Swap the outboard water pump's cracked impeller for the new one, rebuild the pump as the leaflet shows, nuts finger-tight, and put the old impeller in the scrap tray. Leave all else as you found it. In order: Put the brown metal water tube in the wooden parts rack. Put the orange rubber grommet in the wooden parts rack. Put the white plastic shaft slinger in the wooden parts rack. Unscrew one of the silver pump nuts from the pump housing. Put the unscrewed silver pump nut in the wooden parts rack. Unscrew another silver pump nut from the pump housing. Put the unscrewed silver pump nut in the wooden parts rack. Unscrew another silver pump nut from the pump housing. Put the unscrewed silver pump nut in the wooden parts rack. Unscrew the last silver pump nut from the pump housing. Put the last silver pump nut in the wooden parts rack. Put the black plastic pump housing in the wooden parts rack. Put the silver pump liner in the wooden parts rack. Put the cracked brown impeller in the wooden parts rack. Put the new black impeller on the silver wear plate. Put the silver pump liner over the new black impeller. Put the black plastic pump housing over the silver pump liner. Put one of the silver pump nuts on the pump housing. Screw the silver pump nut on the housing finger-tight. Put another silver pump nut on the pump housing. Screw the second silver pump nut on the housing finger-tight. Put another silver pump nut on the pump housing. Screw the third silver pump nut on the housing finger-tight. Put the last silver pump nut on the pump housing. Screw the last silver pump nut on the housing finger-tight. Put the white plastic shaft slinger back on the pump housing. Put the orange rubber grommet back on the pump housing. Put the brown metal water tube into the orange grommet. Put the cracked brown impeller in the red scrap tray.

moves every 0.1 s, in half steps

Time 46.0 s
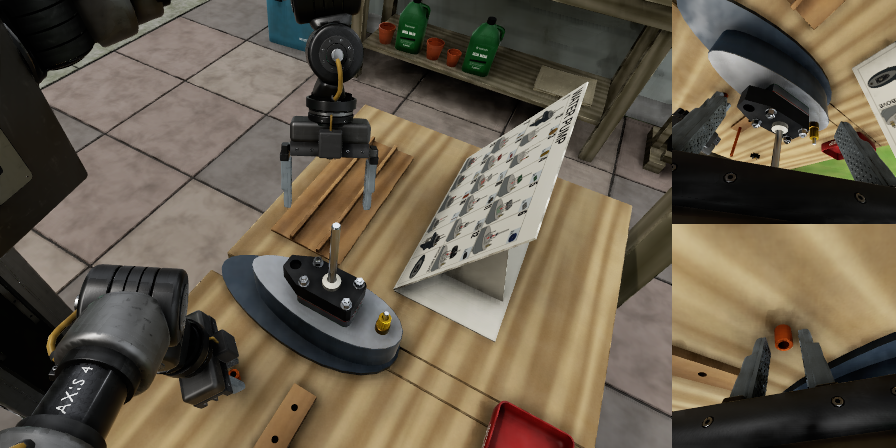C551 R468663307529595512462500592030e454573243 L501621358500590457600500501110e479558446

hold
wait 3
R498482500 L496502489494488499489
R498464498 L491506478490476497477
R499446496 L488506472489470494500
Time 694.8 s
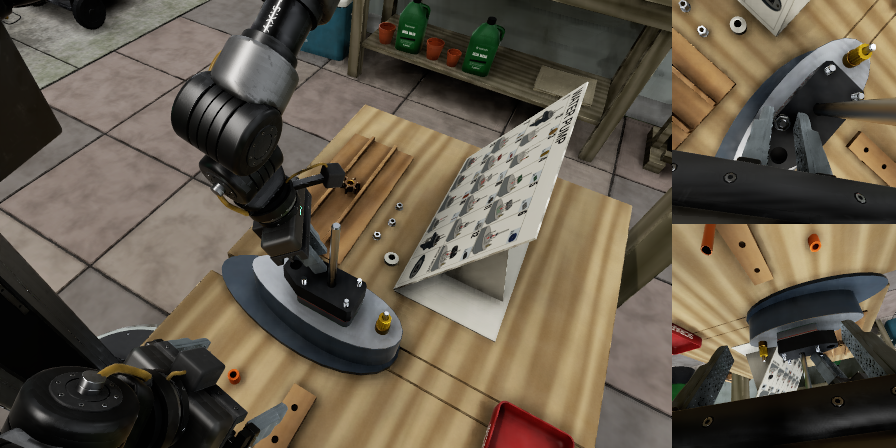C551 R477621292535581547420500559110e429587210 L499633341544590500501500400022e499535379

L500500500500500500478
hold
hold
hold
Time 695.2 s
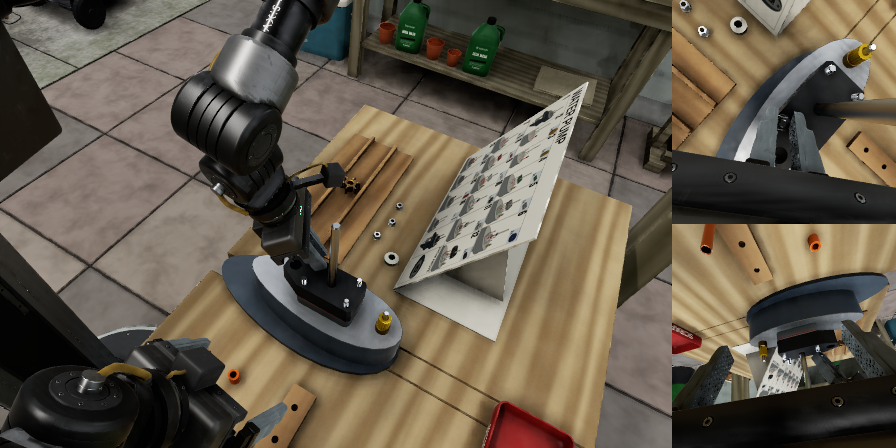C551 R477621292535581547420500559110e429587210 L499633341544590500501500400012e499534379

hold
hold
L500500500500510500500
L500500500500524500500
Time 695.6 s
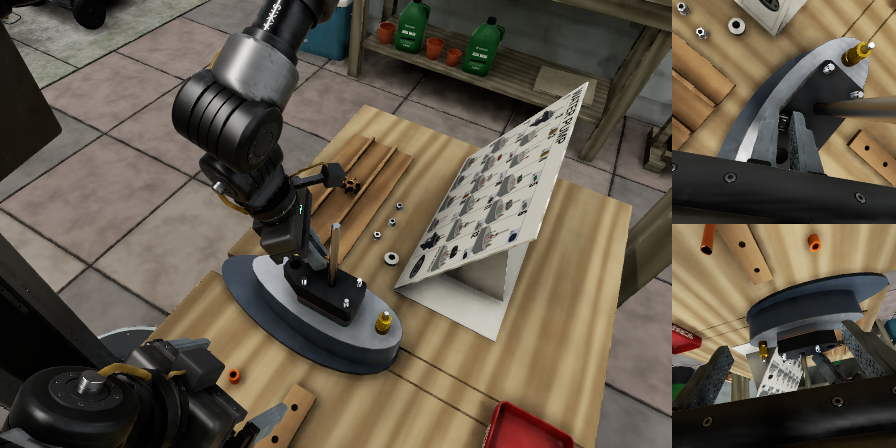C551 R477621292535581547420500559110e429587210 L499633341544590498496500400012e499535379

L500500500500536500500e503502549
L500500500500542500500
L500500500500542500500
L500500500500542500500
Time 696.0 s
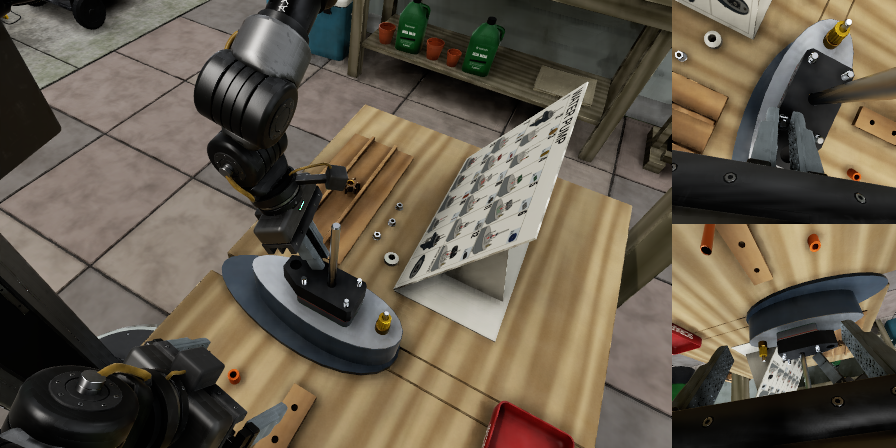C551 R477621292535581547420500559110e429587210 L499633341542590486468500405012e499536391

L500500500500542500500
L500500500500542500500
L500500500500542500500
L500502500500544500500
